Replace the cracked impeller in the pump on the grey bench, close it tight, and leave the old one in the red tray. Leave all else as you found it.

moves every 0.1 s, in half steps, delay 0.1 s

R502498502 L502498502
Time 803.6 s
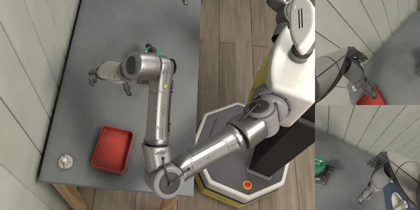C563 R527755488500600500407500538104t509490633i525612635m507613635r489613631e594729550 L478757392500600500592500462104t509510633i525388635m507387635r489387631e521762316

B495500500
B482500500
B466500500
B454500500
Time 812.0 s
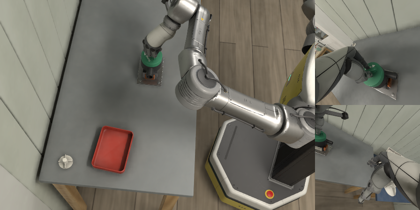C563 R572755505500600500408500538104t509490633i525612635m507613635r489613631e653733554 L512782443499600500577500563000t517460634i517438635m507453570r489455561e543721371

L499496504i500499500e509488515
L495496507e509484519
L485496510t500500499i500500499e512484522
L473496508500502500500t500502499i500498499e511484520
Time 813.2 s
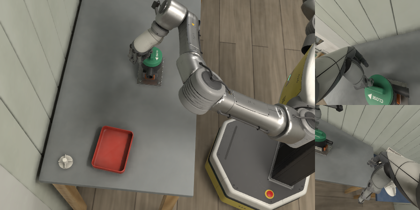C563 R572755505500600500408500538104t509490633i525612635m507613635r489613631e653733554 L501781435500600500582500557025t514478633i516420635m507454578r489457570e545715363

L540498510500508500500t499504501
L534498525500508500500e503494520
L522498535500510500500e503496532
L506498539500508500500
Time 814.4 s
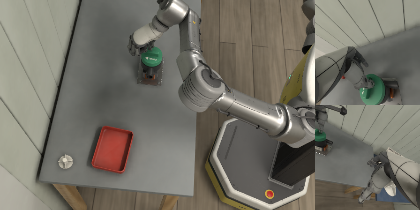C563 R572755505500600500408500538104t509490633i525612635m507613635r489613631e653733554 L500780443500600500592500540031t513484635i516420635m507453580r489457571e544716366

L520498458500508500500t501494499
L532498471500508500500
L539498490500510500500t500502500
L542498507500510500500t499504501
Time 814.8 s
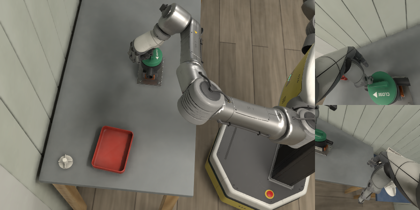C563 R572755505500600500407500538104t509490633i525612635m507613635r489613631e653733554 L502780435499600500594500535019t515472633i516420635m507453580r489457571e544716357

L536498522500508500500t499507501
L526498532500508498500t498508501
L508498539500508498500t498508501
L493496542500508500500t499507501
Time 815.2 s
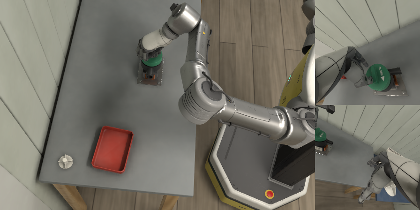C563 R572755505500600500407500538104t509490633i525612635m507613635r489613631e653733554 L509780439500600500596500529022t514474634i516420635m507453580r489457571e544715358

L483496531500506502500
L483498517502504502500
L494500501502502500500
L507498491t501496499
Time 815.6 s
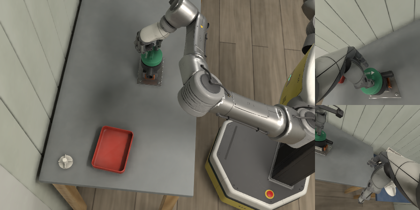C563 R572755505500600500408500538104t509490633i525612635m507613635r489613631e653733554 L507779446500600500597500524030t513483635i516420635m507453580r489457571e544717363

L511498490t501497499
Lt500497499
hold
Lt500499500
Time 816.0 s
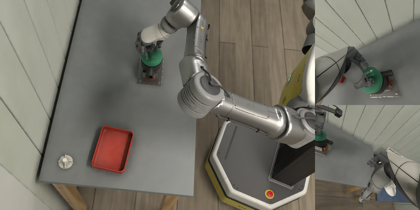C563 R572755505500600500408500538104t509490633i525612635m507613635r489613631e653733554 L507779446500600500597500524026t514479634i516420635m507453580r489457571e544717362

Li500501500
L503498495500504500500t500496500i500504500
L507498493500506500500e503496493
L511500490500506500500i500504500
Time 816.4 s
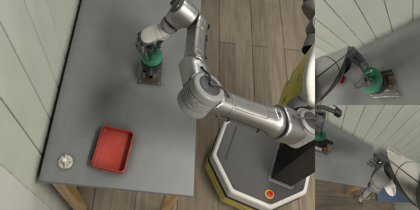C563 R572755505500600500408500538104t509490633i525612635m507613635r489613631e653733554 L508780445500600500598500522023t514477634i516422635m507453580r489457571e544717362

L511498492500506500500t500497500i500504500
L509498492500506500500i500504500
L509500492500506500500t500497500i500504500
L509500492502506500500t500497500i500504500
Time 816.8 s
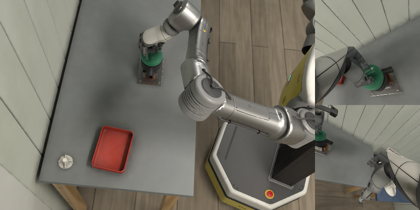C563 R572755505500600500408500538104t509490633i525612635m507613635r489613631e653733554 L510780444500600500598500518017t515473634i516426635m507453580r489457571e544715360

L507498493502506500500t500497500i500504500
L507498493500504500500t500497500i500504500
L507498495500504500500t500497500i500504500
L506498497t500497500i500504500
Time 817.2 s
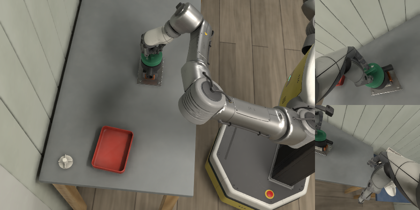C563 R572755505500600500408500538104t509490633i525612635m507613635r489613631e653733554 L511780443500600500599500514012t515470634i516431635m507453580r489457571e544716357

L505498495500502500500t500497500i500505500
L503500495500502500500t501497500i501505500
Lt501497500i501505500
Lt501497500i501505500
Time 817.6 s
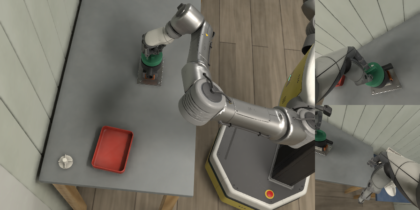C563 R572755505500600500408500538104t509490633i525612635m507613635r489613631e653733554 L512780443500600500599500512006t516466634i517436636m507453580r489457571e544716356

L502496498t501497501i499500500
L502496498500496500500t501497500
L502494498500492500500t501496500i500499499
L502490500500492500500t501495500
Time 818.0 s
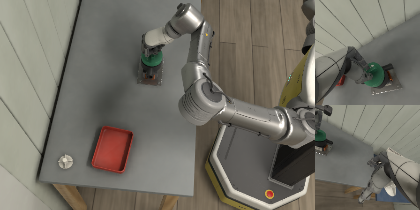C563 R572755505500600500408500538104t509490633i525612635m507613635r489613631e653733554 L511780443500600500599500514002t516463634i517436636m507453580r489457571e544715357

L502484500t500499500i500502500
L504472497500500500500t500496498i501508498m500500499r500500499
L508464499500506500500t501493497i502513496m500500496r500500497
L530472507500520500500t501489496i502512496
